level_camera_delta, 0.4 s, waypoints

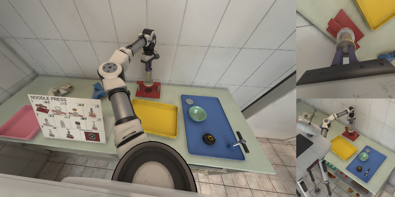R 3 432 647, 0 100 0, -63 0 -77, 16. Base. Camera 1474, 0 77 64, 100 0 0

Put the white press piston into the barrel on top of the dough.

R500503500500500500515
